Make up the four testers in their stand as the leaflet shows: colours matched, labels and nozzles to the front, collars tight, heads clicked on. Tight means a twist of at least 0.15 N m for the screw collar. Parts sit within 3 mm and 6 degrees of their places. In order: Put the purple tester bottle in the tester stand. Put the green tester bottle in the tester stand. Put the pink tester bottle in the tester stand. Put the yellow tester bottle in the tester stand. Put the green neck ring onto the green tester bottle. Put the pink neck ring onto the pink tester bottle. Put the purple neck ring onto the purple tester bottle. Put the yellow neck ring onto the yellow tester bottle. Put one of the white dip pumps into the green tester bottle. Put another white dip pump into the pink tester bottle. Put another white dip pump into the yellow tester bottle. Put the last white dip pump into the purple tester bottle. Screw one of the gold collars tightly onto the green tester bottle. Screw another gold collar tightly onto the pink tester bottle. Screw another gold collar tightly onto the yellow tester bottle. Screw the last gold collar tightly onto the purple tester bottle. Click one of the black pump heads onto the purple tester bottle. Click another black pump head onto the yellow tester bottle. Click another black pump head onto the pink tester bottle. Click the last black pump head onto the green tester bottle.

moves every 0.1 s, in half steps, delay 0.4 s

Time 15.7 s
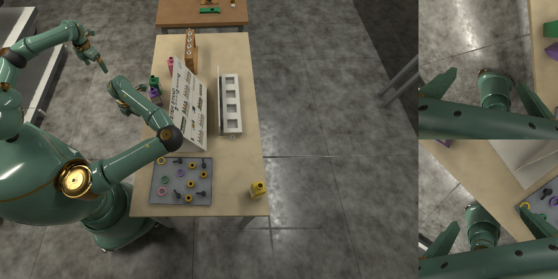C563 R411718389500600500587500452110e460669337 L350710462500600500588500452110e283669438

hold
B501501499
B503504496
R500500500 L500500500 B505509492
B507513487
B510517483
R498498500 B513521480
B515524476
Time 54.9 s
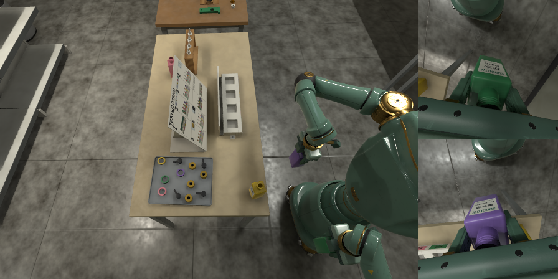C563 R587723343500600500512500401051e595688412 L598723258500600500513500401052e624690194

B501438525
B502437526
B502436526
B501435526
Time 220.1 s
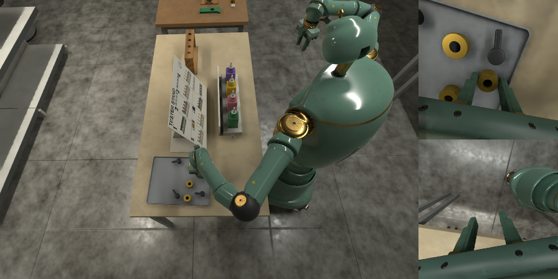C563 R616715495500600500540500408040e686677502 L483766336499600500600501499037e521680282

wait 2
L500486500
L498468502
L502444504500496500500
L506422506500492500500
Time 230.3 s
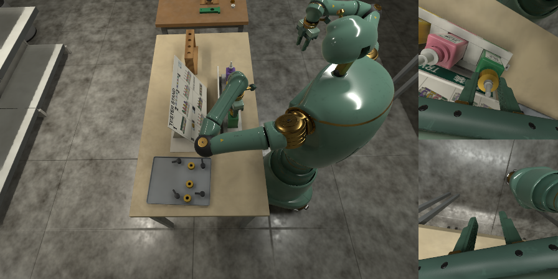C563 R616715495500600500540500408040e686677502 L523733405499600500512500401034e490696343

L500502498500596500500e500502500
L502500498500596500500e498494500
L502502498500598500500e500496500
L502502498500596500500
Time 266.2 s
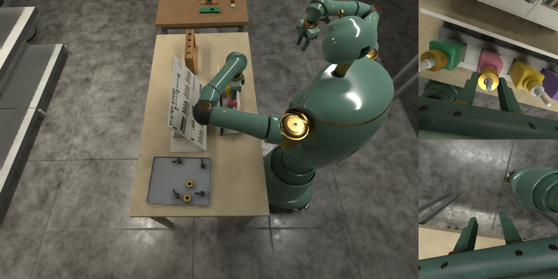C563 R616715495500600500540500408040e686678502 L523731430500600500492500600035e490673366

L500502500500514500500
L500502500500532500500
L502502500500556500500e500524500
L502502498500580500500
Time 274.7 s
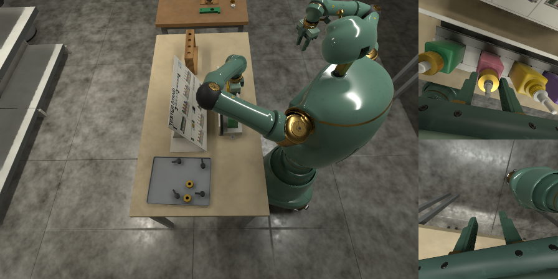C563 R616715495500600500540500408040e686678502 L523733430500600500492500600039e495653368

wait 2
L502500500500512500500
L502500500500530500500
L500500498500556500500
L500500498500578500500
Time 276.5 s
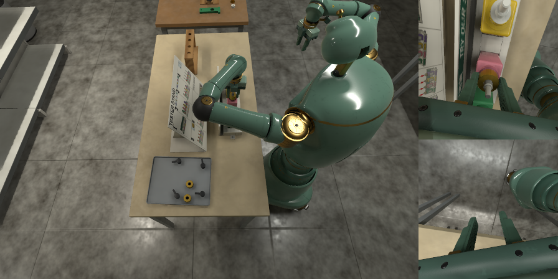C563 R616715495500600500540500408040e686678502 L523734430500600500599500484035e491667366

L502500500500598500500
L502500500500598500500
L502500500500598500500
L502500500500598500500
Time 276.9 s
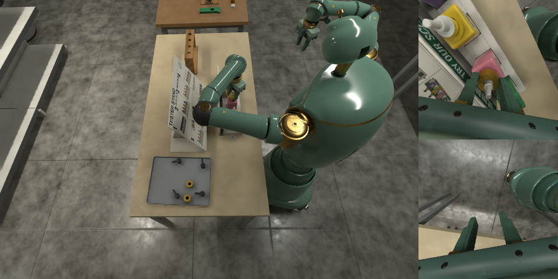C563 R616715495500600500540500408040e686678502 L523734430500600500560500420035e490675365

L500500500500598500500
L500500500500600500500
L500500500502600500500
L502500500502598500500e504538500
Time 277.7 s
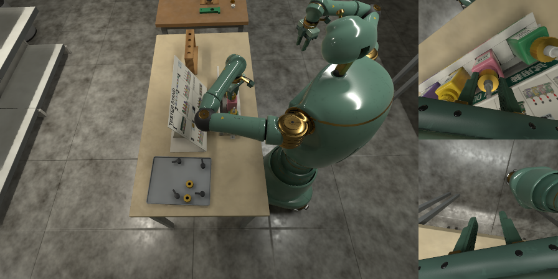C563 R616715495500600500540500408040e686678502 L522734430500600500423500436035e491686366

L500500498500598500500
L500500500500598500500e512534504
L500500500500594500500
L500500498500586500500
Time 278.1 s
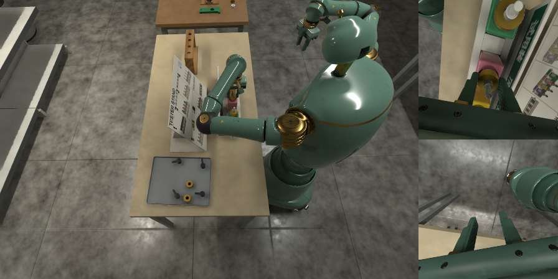C563 R616715495500600500540500408040e686678502 L522734430500600500400500506035e492693366

L500500498500564500500
L500500500500540500500
L500500500500520500500
hold
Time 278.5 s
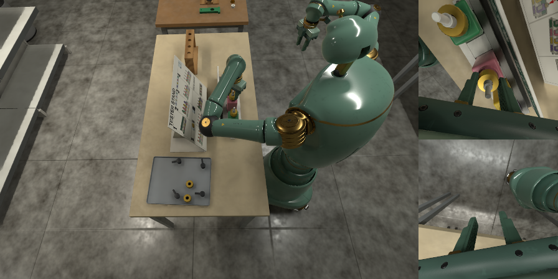C563 R616715495500600500540500408040e686678502 L522734430500600500430500571035e494700367

hold
L500500500500498500514
L500500500500500500512
hold
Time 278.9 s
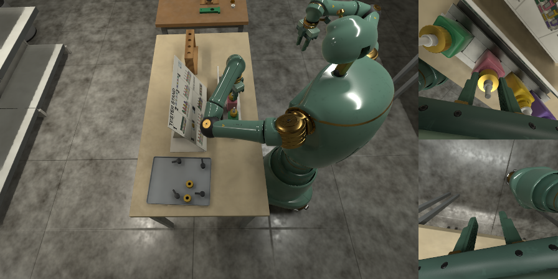C563 R616715495500600500540500408040e686678502 L522734430500600500451500587035e495703367

hold
L502500498500496500500
L502500500500484500500
L500498500500468500500
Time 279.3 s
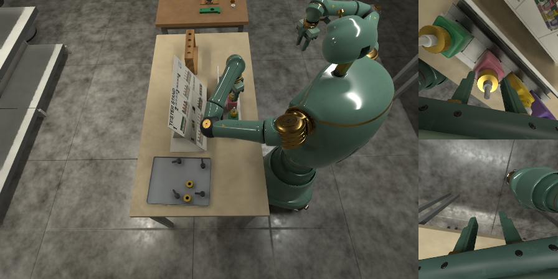C563 R616715495500600500540500408040e686678502 L522734431500600500451500587047e495703368

L500498500500440500500e494486498
L500500498500416500500
L500500498500402500500
L502498500500396500500
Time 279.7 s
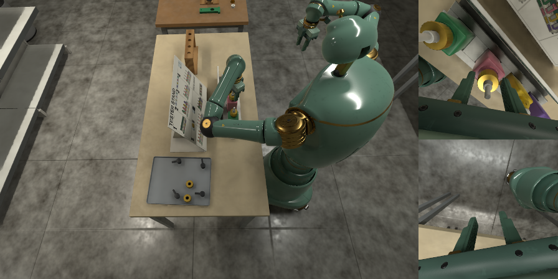C563 R616715495500600500540500408040e686678502 L523734431500600500444500583047e495702368

L502498500500394500500e492470498
L500498500500394500500
L500498498500394500500
L500498498500394500500
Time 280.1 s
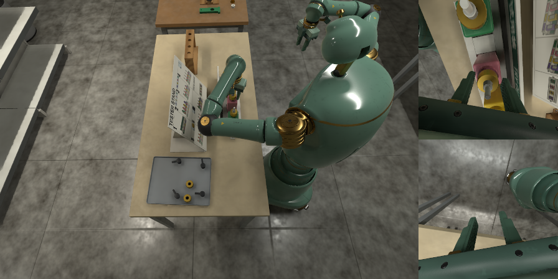C563 R616715495500600500540500408040e686678502 L522735430500600500405500531047e493697367

L502498498500396500500
L500498500500394500500
L500500500500394500500e498476498
L498500500500394500500
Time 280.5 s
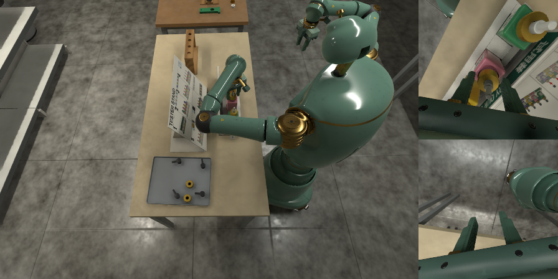C563 R616715495500600500540500408040e686678502 L522734430500600500412500452047e491690366

L500498498500396500500
L502498498500396500500
L502500500500394500500
L500500500500394500500
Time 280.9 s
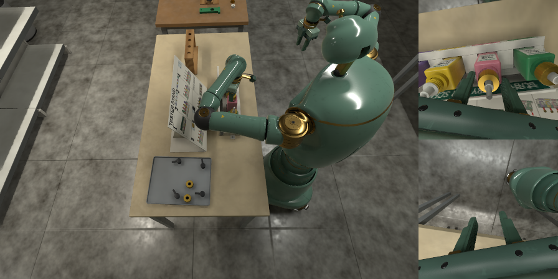C563 R616715495500600500540500408040e686678502 L523735430500600500474500403047e490683366

L500498498500396500500
L500498498500396500500
L500498498500394500500
L500498500500394500500
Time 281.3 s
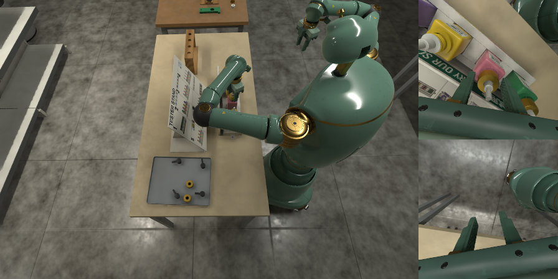C563 R616715495500600500540500408040e686677502 L523735430500600500552500415047e490677366

L500498500500396500500
L500498500500396500500
L502498500500398500500
L502498498500406500500e504480502
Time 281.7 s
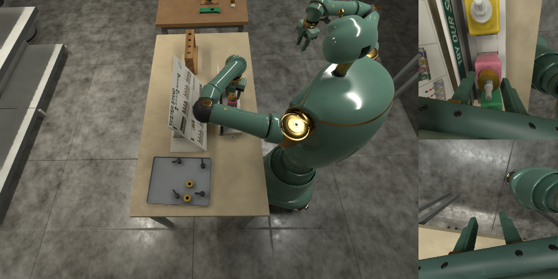C563 R616715495500600500540500408040e686677502 L523735430500600500598500479047e490670366

L500498498502430500500
L500498500502456500500
L502500500500478498500
hold
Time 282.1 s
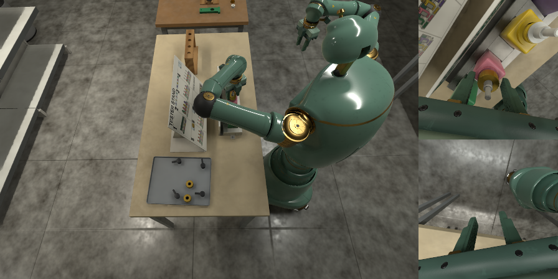C563 R616715495500600500540500408040e686677502 L523734430500600500584501554047e492663367

hold
L500498498500502500495
hold
L500498500500500500495
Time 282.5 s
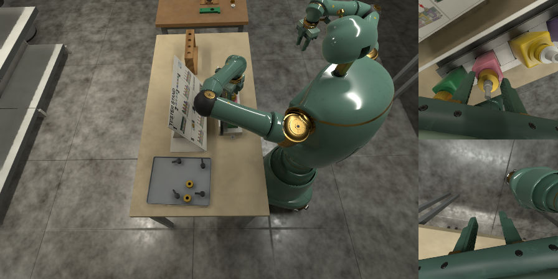C563 R616715495500600500540500408040e686678502 L523734430500600500565500576047e492661367

L500500500500500500495
L500500500500500500495
L500500498500500500495
hold
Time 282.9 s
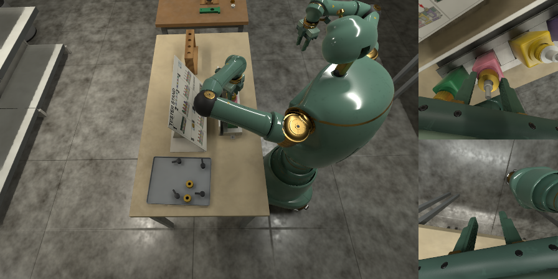C563 R616715495500600500540500408040e686678502 L523734430500600500565500576040e492661367

hold
L502498500500500500495
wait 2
L500500498
hold
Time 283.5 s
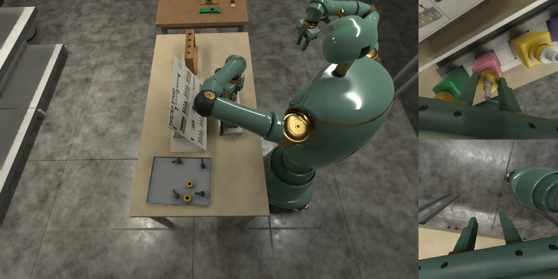C563 R616715495500600500540500408040e686678502 L523734430501600500565500576035e492661367

L500498498500506500500
L500498498500516500500
L500498498500536500500
L502500498500558500500
L502500498500574502500
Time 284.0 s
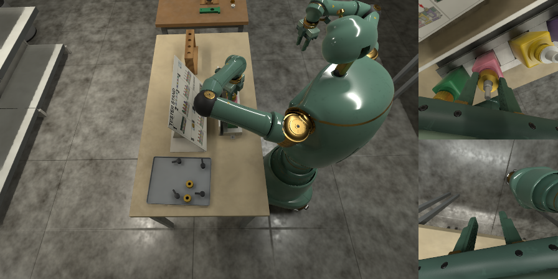C563 R616715495500600500540500408040e686678502 L523734430501600500565500576035e492661367

L500500498500582502500
L500500500498584500500
L500500500498584500500
L500498498500584500500
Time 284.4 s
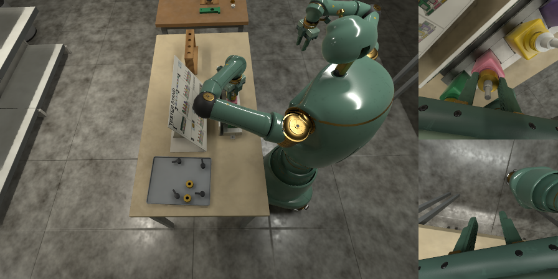C563 R616715495500600500540500408040e686678502 L523734430501600500583499556035e491663366

L500500498500586500500
L500500500500586500500
L502500500500586500505
L502500500500586500500
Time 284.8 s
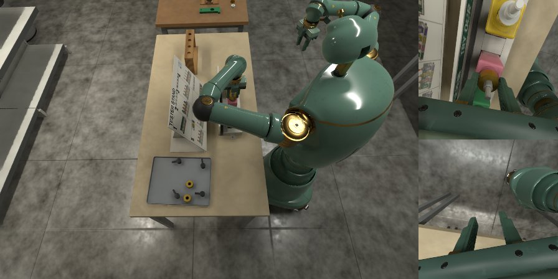C563 R616715495500600500540500408040e686678502 L523734430500600500600500495035e491668366

L502500500500582500505
L500500498500568500500
L500500498500546500505
L502500500500526500500
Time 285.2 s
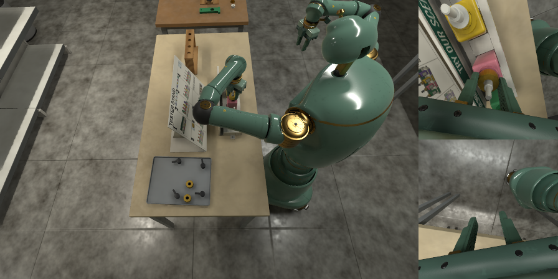C563 R616715495500600500540500408040e686678502 L523734430500600500577500437036e490673366

L502500500500512500500
hold
L500500498
hold
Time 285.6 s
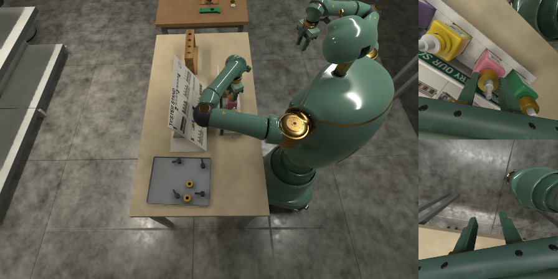C563 R616715495500600500540500408040e686678502 L523734430500600500539500408035e490677365

hold
L500500500500502500500
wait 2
L500500498500500500500
L500500500500498500500
L500500500500496500500
L500500500500496500514
L500500498500498500513
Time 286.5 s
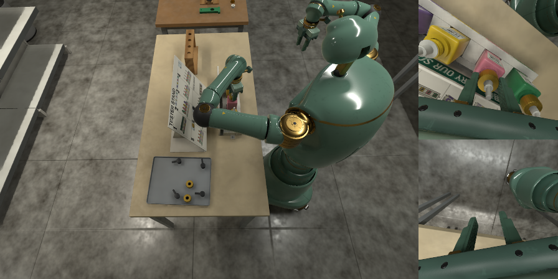C563 R616715495500600500540500408040e686678502 L523734430500600500534500406035e490677366

hold
hold
L502500500
hold
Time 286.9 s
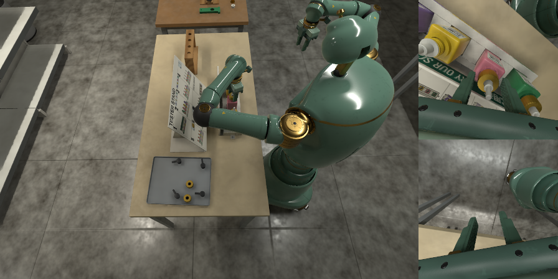C563 R616715495500600500540500408040e686678502 L523735430500600500536500407049e490677366

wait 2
L500484498
L500466498
L502442498
L500426498500498500500
L492428486500490500500
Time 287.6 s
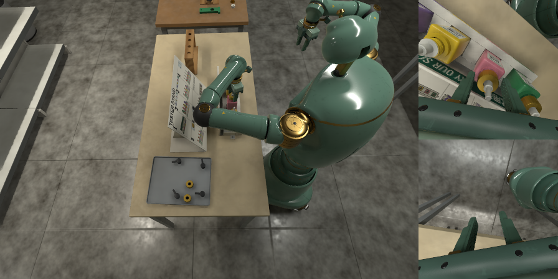C563 R616715495500600500540500408040e686678502 L523735430500600500536500407048e490677366

L485442468500482500500
L477468448500474500500
L471490435500468500500
L465500431500466500500
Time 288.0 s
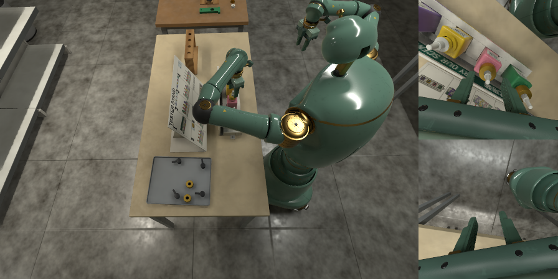C563 R616715495500600500540500408040e686678502 L523723430500600500537500407048e490669365

L461502431498466500500
L463500429498464500500
L467500429498464500500
L467500427500464500500
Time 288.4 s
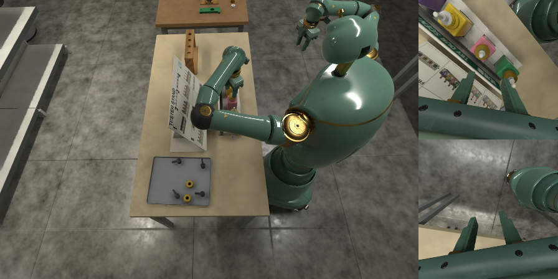C563 R616715495500600500540500408040e686678502 L518715419500600500554501416048e489663353

L467502427500466500500
L468504423498466500500
L468510417498466500500
L466514413498468500500
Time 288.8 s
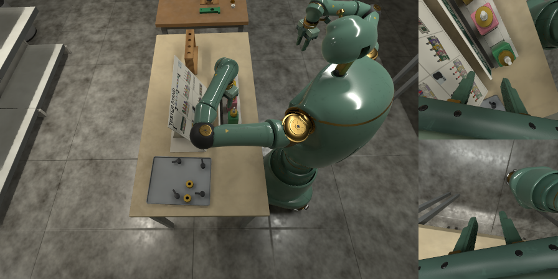C563 R616715495500600500540500408040e686678502 L510715404500600500574500433048e490664335

L466518411498470500500
L472524409498476500500
L478528410498480500500
L482530410498480500500
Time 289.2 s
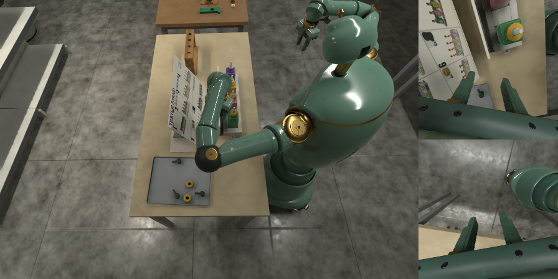C563 R616715495500600500540500408040e686678502 L503716388500600501589500454048e495669316

L482530410498480500500
L482528408498480500500
L480528408498480502500e573534445
Re500494500 L474534407498482502500
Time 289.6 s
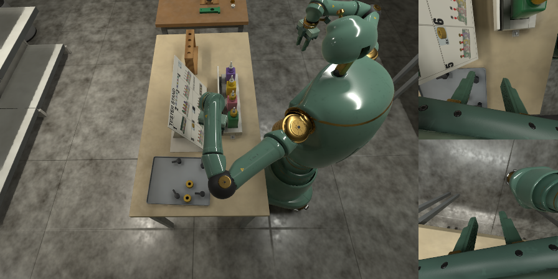C563 R616715495500600500540500408040e686678502 L497721368500600501596500472048e506677297

L464540411498484500500
L454546423498486500500e540530483
L443550439498490500500
L433556455500494502500
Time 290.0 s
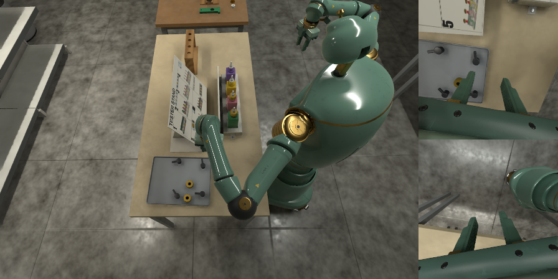C563 R616715495500600500540500408040e686678502 L493728348500600500599500487048e521684283

L429560467e482518514
L432558475498500502500
L442554479
L462544485
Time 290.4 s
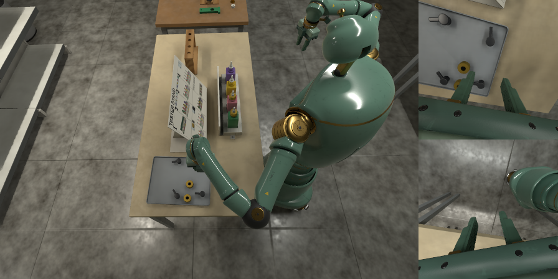C563 R616715495500600500540500408040e686676502 L483738332501600500600499498048e530690278

L482534492e494510506
L496528498
L502526498
L502518498
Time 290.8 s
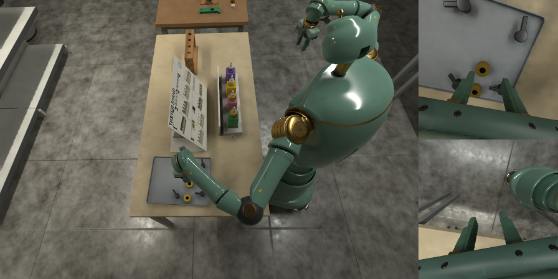C563 R616715495500600500540500408040e686677502 L469751326501600500600499499048e525692281

L502510498
L500504500
hold
hold
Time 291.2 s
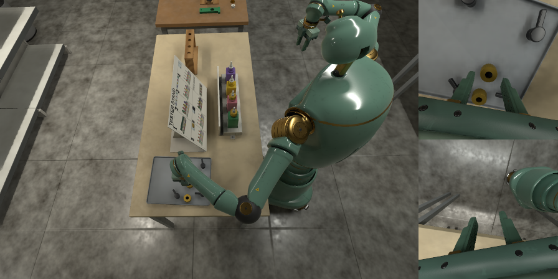C563 R616715495500600500540500408040e686677502 L467758325501600500600499499048e525694282

hold
hold
hold
hold
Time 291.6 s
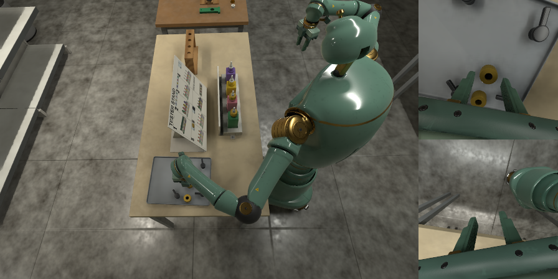C563 R616715495500600500540500408040e686677502 L467759325500600500600500499048e525694282

L500498502
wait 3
L502504498
L502508500
L502514500e498492500
L502520500
L502522498e496490500
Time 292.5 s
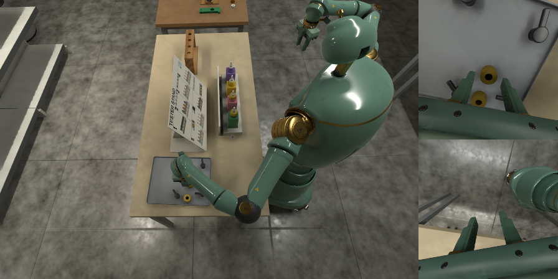C563 R616715495500600500540500408040e686677502 L467759325500600500600500499048e524694282

L502522498
L502514500e496490500
L502508500
hold
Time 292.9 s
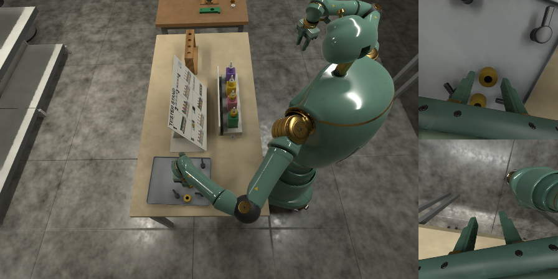C563 R616715495500600500540500408040e686676502 L467762325500600500600500499048e524693283

hold
hold
L500500500500500500496
hold
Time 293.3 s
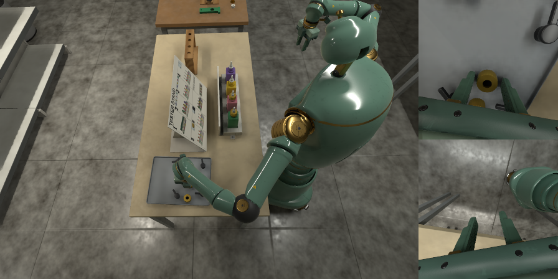C563 R616715495500600500540500408040e686677502 L468766325500600500600500499048e523691283

L500498498500500500496
hold
L500500500500500500496
hold
L500500500500500500496
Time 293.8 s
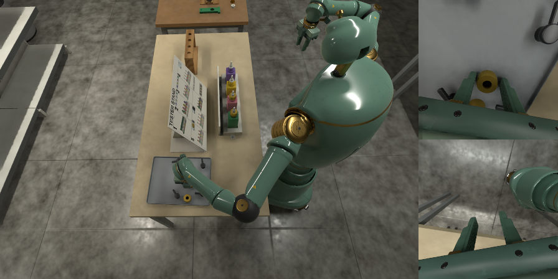C563 R616715495500600500540500408040e686677502 L468766325500600500600500499044e523691283

hold
L502498500500500500496
hold
hold
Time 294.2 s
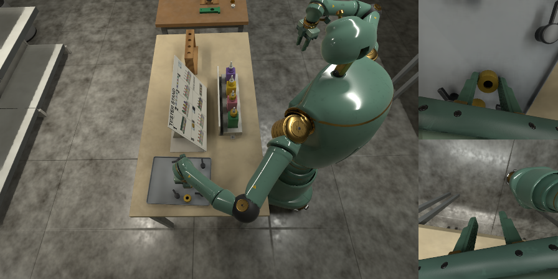C563 R616715495500600500540500408040e686677502 L468766325500600500600500499036e523691283

hold
L500486500e500488498
L502468500
L508442504500498500500
L520424508500494500500
L540420515500488500500
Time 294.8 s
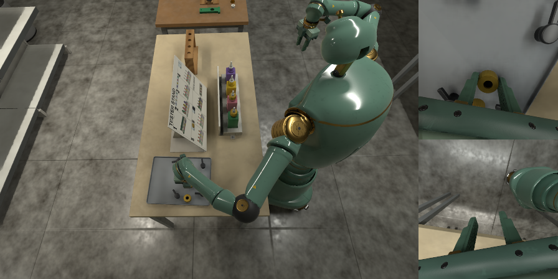C563 R616715495500600500540500408040e686677502 L468766325500600500600500499035e523691283

L558424523500482498500
L565428529500478498500
Re500500500 L565430533500476498500e514484490
L559434543500472498500
